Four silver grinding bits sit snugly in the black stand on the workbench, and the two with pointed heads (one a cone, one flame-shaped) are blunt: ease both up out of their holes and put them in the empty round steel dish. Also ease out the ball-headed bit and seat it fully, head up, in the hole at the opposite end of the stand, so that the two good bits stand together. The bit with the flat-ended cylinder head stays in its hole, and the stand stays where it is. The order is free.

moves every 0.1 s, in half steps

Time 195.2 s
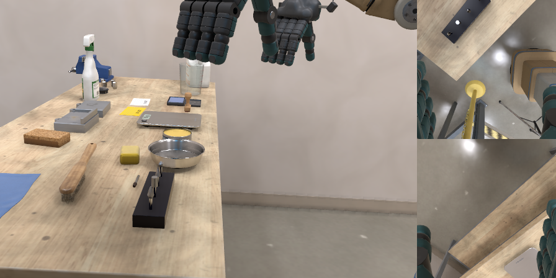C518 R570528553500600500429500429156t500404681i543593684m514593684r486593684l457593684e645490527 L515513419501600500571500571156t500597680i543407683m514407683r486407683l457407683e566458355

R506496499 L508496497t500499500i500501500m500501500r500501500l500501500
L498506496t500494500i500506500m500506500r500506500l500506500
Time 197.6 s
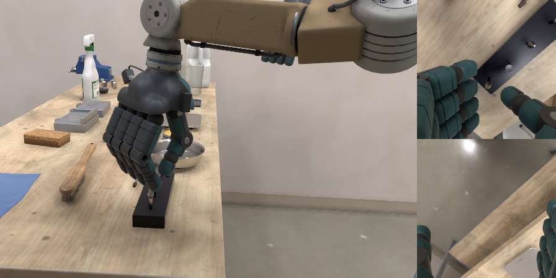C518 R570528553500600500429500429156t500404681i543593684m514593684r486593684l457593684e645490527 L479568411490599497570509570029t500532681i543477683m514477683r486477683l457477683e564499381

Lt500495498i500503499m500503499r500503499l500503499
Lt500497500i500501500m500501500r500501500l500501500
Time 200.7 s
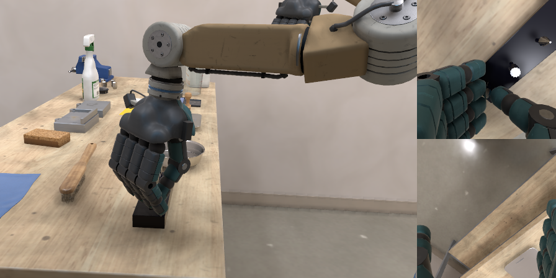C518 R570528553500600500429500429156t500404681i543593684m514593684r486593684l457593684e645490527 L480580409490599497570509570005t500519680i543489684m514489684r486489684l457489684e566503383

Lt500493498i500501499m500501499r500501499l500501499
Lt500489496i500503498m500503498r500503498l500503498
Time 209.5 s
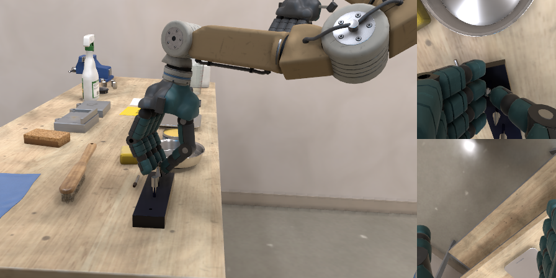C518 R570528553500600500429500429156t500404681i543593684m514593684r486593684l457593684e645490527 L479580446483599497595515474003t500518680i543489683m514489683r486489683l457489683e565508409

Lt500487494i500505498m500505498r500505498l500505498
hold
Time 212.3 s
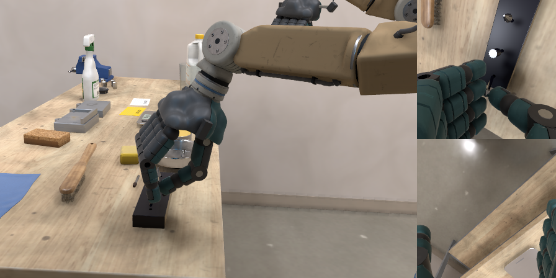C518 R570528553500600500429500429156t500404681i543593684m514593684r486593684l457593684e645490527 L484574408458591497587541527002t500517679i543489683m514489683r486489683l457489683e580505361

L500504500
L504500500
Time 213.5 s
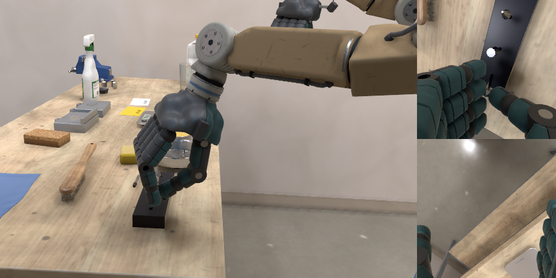C518 R570528553500600500429500429156t500404681i543593684m514593684r486593684l457593684e645490528 L483575408464593494589536526002t500517679i543489683m514489683r486489683l457489683e577506366

L491494507492500481500t500489496m500506497
L490492505492500481500
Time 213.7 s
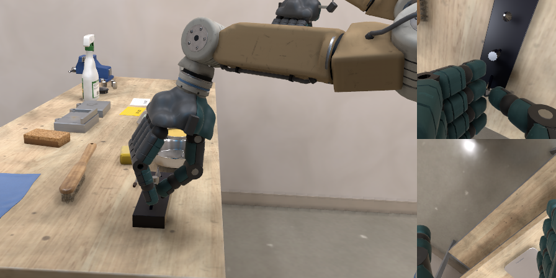C518 R570528553500600500429500429156t500404681i543593684m514593684r486593684l457593684e645490527 L482575408471595491592530525002t500517679i543489683m514489683r486489683l457489683e574506371

L492494505492500483500
L496496504493500487500
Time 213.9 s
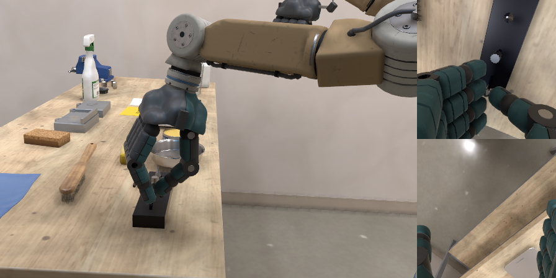C518 R570528553500600500429500429156t500404681i543593684m514593684r486593684l457593684e645490527 L481575409477597489594525525002t500517679i543489683m514489683r486489683l457489683e570506377

L498498502495500492500
L502496502498500496500
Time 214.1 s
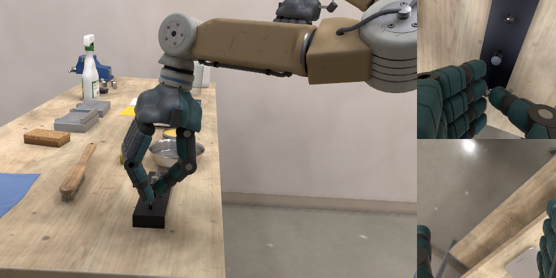C518 R570528553500600500429500429156t500404681i543593684m514593684r486593684l457593684e645490527 L480576409482597487595521524002t500517679i543489683m514489683r486489683l457489683e568505381

hold
L504494498
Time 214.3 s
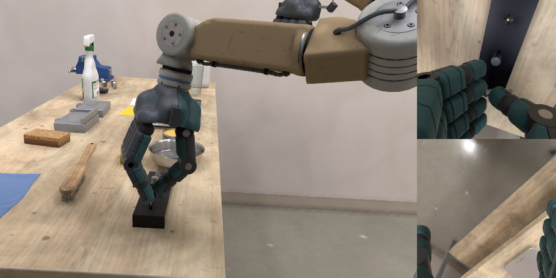C518 R570528553500600500429500429156t500404681i543593684m514593684r486593684l457593684e645490527 L480576410483598487595520524002t500517679i543489683m514489683r486489683l457489683e568505382

hold
hold
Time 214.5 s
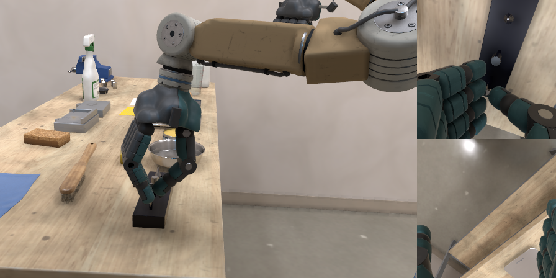C518 R570528553500600500429500429156t500404681i543593684m514593684r486593684l457593684e645490527 L480576409482597486595520524002t500517679i543489683m514489683r486489683l457489683e568505382

hold
L504498500
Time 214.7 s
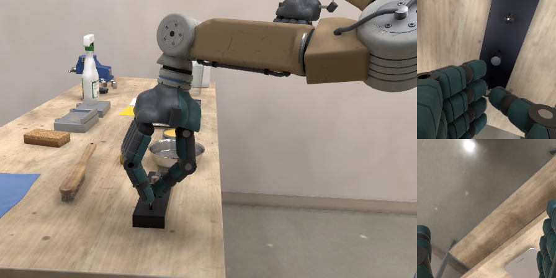C518 R570528553500600500429500429156t500404681i543593684m514593684r486593684l457593684e645490527 L480576409482597486595521524002t500517679i543489683m514489683r486489683l457489683e568505382

L504502500
L504506500
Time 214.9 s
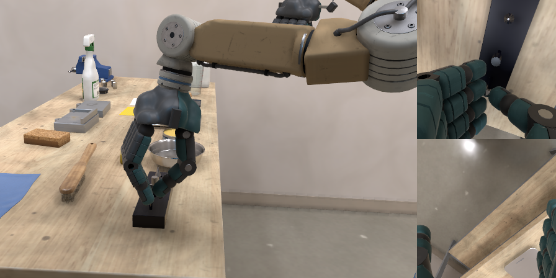C518 R570528553500600500429500429156t500404681i543593684m514593684r486593684l457593684e645490527 L480577409482597486595521524002t500517679i543489683m514489683r486489683l457489683e568506382

L504506500
L504504500
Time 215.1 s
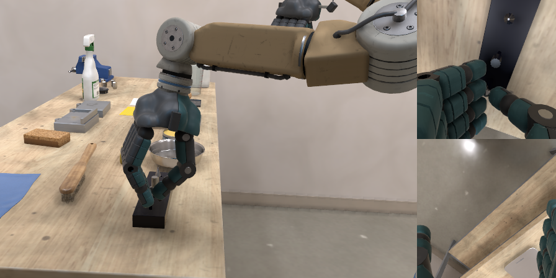C518 R570528553500600500429500429156t500404681i543593684m514593684r486593684l457593684e645490527 L480578409482597486595521524002t500517679i543489683m514489683r486489683l457489683e568506383

L504504500
L504504500
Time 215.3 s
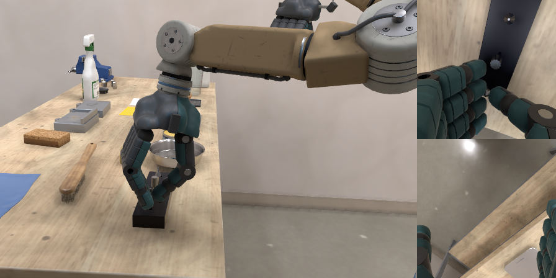C518 R570528553500600500429500429156t500404681i543593684m514593684r486593684l457593684e645490527 L480578409482597486595521524002t500517679i543489683m514489683r486489683l457489683e568507383

L504502500
L504500500
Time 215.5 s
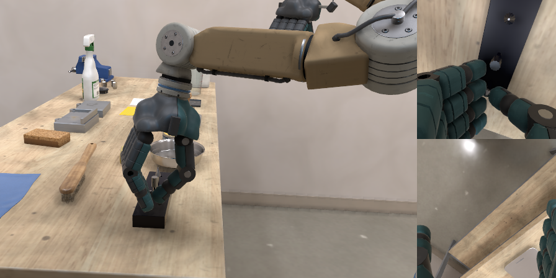C518 R570528553500600500429500429156t500404681i543593684m514593684r486593684l457593684e645490527 L480580409482597486595520524002t500517679i543489683m514489683r486489683l457489683e568507383

hold
L506496499
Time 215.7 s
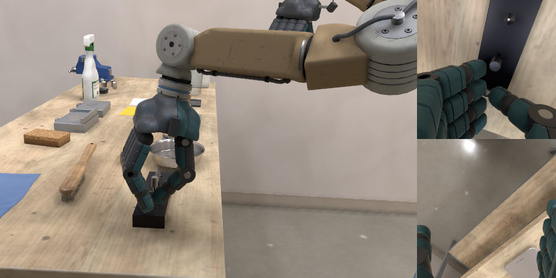C518 R570528553500600500429500429156t500404681i543593684m514593684r486593684l457593684e645490527 L480580409482597486595521524002t500517679i543489683m514489683r486489683l457489683e568507384

hold
L504496500
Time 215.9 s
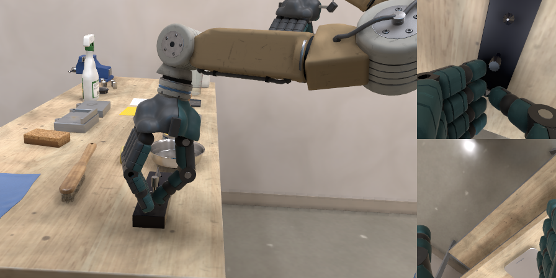C518 R570528553500600500429500429156t500404681i543593684m514593684r486593684l457593684e645490527 L480580409482597486595521524002t500517679i543489683m514489683r486489683l457489683e568507383

hold
Lt500490496
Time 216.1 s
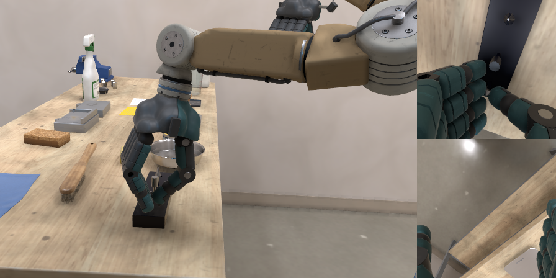C518 R570528553500600500429500429156t500404681i543593684m514593684r486593684l457593684e645490527 L480580409482597486595521524002t500517679i543489683m514489683r486489683l457489683e568507384

Lt500495498i500502499m500503499r500502499l500502499
Lt500501500i500499500m500499500r500499500l500499500
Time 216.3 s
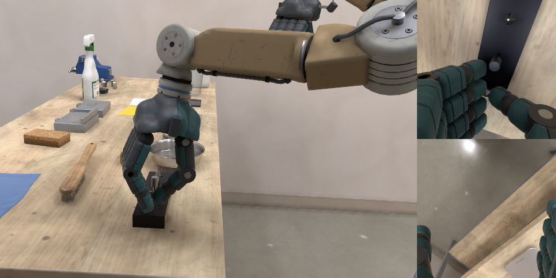C518 R570528553500600500429500429156t500404681i543593684m514593684r486593684l457593684e645490527 L480580409482597486595521524002t500517679i543489683m514489683r486489683l457489683e568507384

hold
Lt500502500i500498500m500498500r500498500l500498500
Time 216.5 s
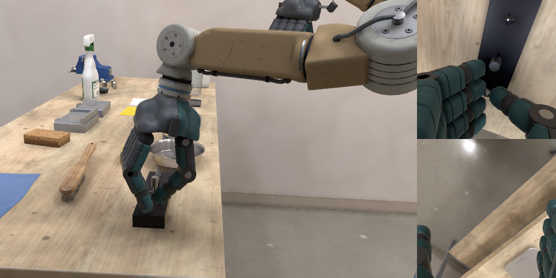C518 R570528553500600500429500429156t500404681i543593684m514593684r486593684l457593684e645490527 L480580409482597486595521524005t500518680i543488683m514488683r486488683l457488683e568507384

Lt500502500i500498500m500498500r500498500l500498500
Lt500503500i500497500m500497500r500497500l500497500
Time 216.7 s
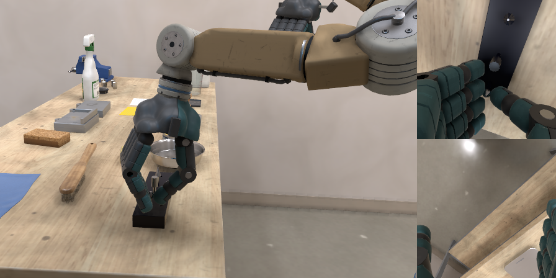C518 R570528553500600500429500429156t500404681i543593684m514593684r486593684l457593684e645490527 L480580409482597486595521524007t500519680i543487683m514487683r486487683l457487683e568507384

Lt500508500i500492500m500491500r500492500l500492500
Li500492500r500492500l500492500
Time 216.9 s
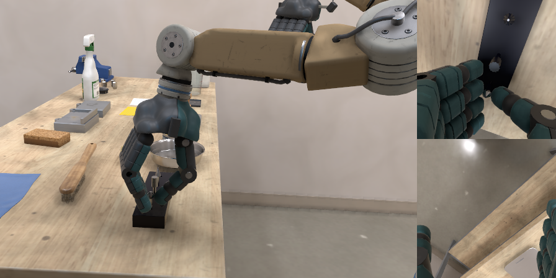C518 R570528553500600500429500429156t500404681i543593684m514593684r486593684l457593684e645490527 L480580409482597486595521524012t500521680i543484683m514484683r486484683l457484683e568507384

Lt500504500
hold
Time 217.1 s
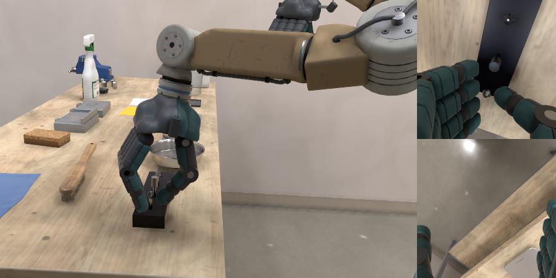C518 R570528553500600500429500429156t500404681i543593684m514593684r486593684l457593684e645490527 L480580409482597486595521524020t500525680i543479683m514479683r486479683l457479683e568507384

L504476500
L504446502
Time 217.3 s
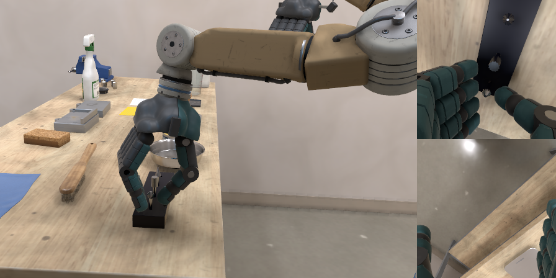C518 R570528553500600500429500429156t500404681i543593684m514593684r486593684l457593684e645490527 L480579409482597486595521524021t500525680i543478683m514478683r486478683l457478683e568507383

L504436516500510500500
L502448538500524498500t500500501
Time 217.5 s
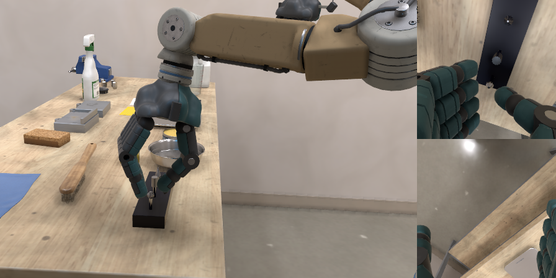C518 R570528553500600500429500429156t500404681i543593684m514593684r486593684l457593684e645490527 L480572411481597487595521521022t500525680i543478683m514478683r486478683l457478683e568504381

L501466554502534496500
L502476558502536496500
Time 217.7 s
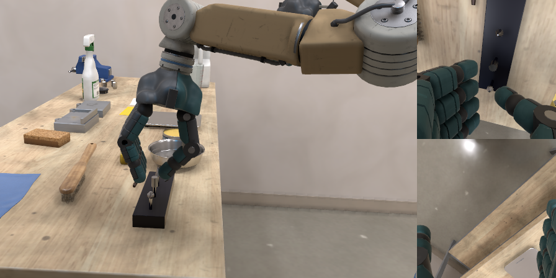C518 R570528553500600500429500429156t500404681i543593684m514593684r486593684l457593684e645490527 L480569416481598489598520509022t500526680i543478683m514478683r486478683l457478683e566504383

L502484556500536496500
L501486554500534496500
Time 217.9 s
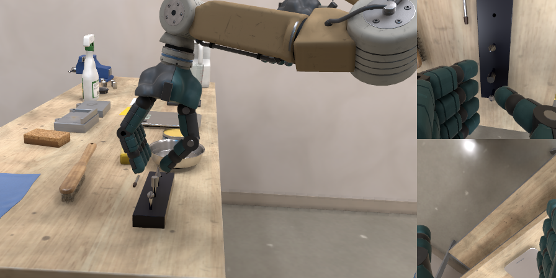C518 R570528553500600500429500429156t500404681i543593684m514593684r486593684l457593684e645490527 L480567423482598492598518496022t500526681i543478683m514478683r486478683l457478683e565504387

L501492552502532496500
L501502552502530498500
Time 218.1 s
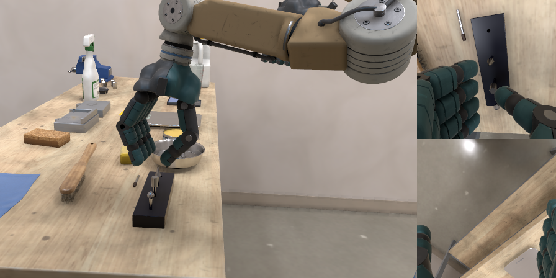C518 R570528553500600500429500429156t500404681i543593684m514593684r486593684l457593684e645490527 L479567429483598495597516484022t500526681i543478683m514478683r486478683l457478683e564504391

L502506540502522498500
L504502518500510500500
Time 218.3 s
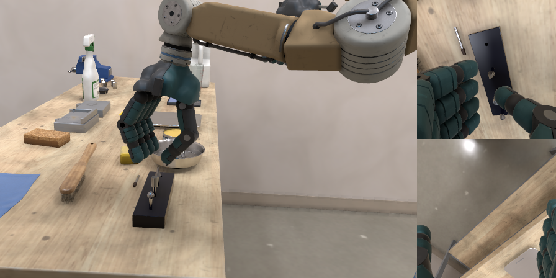C518 R570528553500600500429500429156t500404681i543593684m514593684r486593684l457593684e645490527 L479568433483598496596516476022t500526681i543478683m514478683r486478683l457478683e564505395

hold
hold
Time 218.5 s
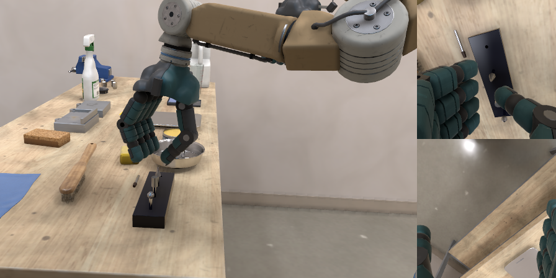C518 R570528553500600500429500429156t500404681i543593684m514593684r486593684l457593684e645490527 L479569434483598496595515473022t500526681i543478683m514478683r486478683l457478683e564505395

L504498498
L504516500
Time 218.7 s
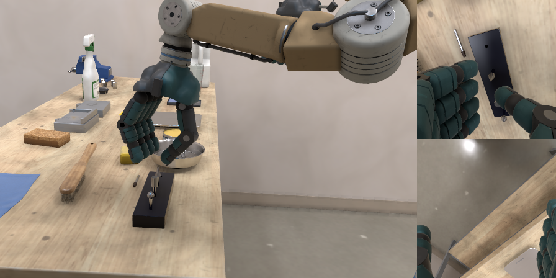C518 R570528552500600500429500429156t500404681i543593684m514593684r486593684l457593684e645490527 L479569434483598496595516474022t500526681i543478683m514478683r486478683l457478683e564505395

L504536502
L504542500
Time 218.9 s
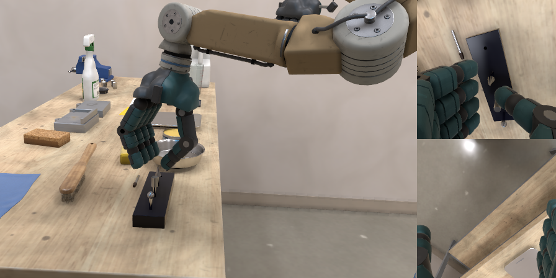C518 R570528553500600500429500429156t500404681i543593684m514593684r486593684l457593684e645490527 L479573434483599497595515474022t500526681i543478683m514478683r486478683l457478683e564507397

L504534500
L506526499
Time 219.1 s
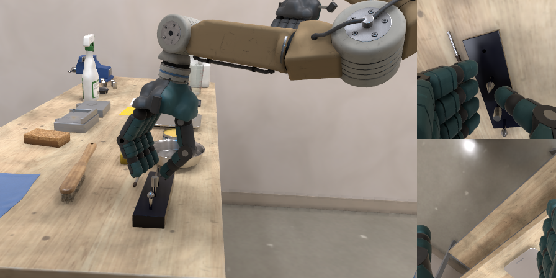C518 R570528553500600500429500429156t500404681i543593684m514593684r486593684l457593684e645490527 L479578434483599497595515474022t500526681i543478683m514478683r486478683l457478683e565508398

L506516497
L506506497
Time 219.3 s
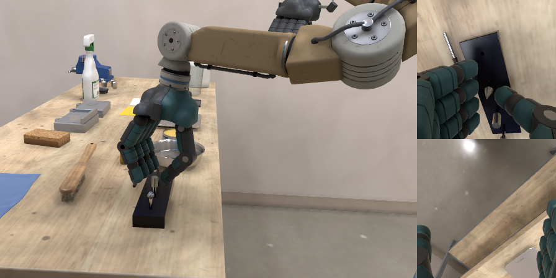C518 R570528553500600500429500429156t500404681i543593684m514593684r486593684l457593684e645490527 L479580434483599496595515474022t500526681i543478683m514478683r486478683l457478683e565508399

hold
hold
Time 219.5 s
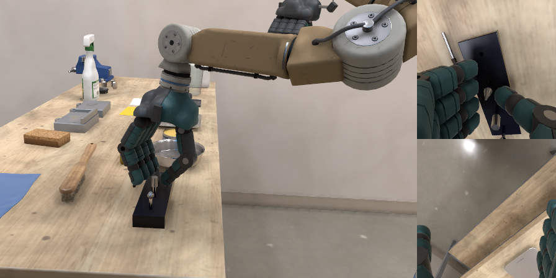C518 R570528553500600500429500429156t500404681i543593684m514593684r486593684l457593684e645490527 L479581434483598496595516474022t500526681i543478683m514478683r486478683l457478683e566509399

hold
L504494500t500494500i500505500m500505500r500505500l500505500
hold
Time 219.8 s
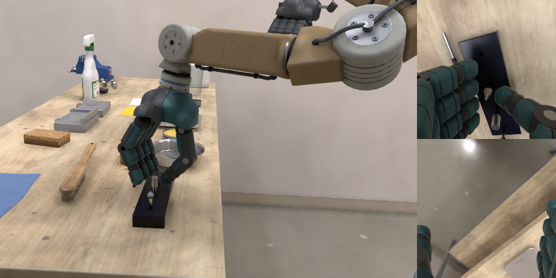C518 R570528553500600500429500429156t500404681i543593684m514593684r486593684l457593684e645490527 L479581434483598496595516474020t500525681i543479683m514479683r486479683l457479683e566509399

Lt500494500i500505500m500505500r500505500l500505500
Lt500494500i500505500m500505500r500505500l500505500
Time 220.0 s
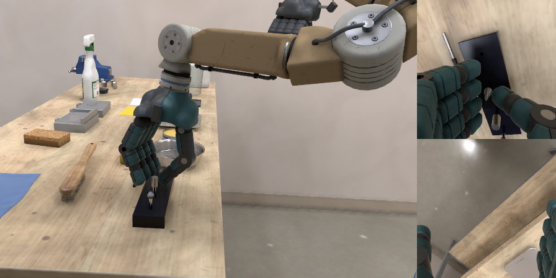C518 R570528553500600500429500429156t500404681i543593684m514593684r486593684l457593684e645490527 L479581434483598497595516474014t500522681i543482683m514482683r486482683l457482683e566509399

Lt500494500i500505500m500505500r500505500l500505500
Lt500499500i500505500m500505500r500505500l500505500
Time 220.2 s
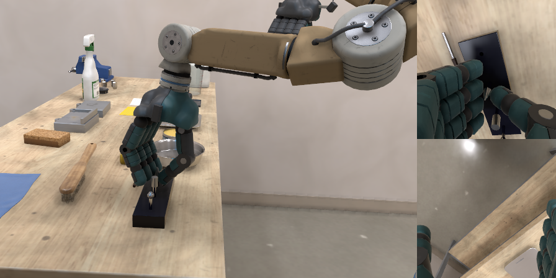C518 R570528553500600500429500429156t500404681i543593684m514593684r486593684l457593684e645490527 L479581434483598496595516474007t500519681i543485683m514485683r486485683l457485683e566509399

Li500505500m500505500r500505500l500505500
Li500505500m500499500r500505500l500505500
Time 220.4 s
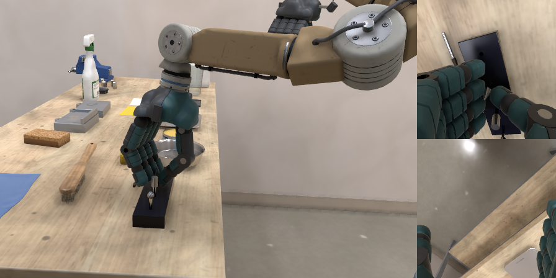C518 R570528553500600500429500429156t500404681i543593684m514593684r486593684l457593684e645490527 L479580434483598497595516474005t500519681i543488684m514488684r486488684l457488684e566509399

Lt500497499i500500499m500500499r500500499l500500499
Lt500492497i500501499m500500499r500501499l500501499
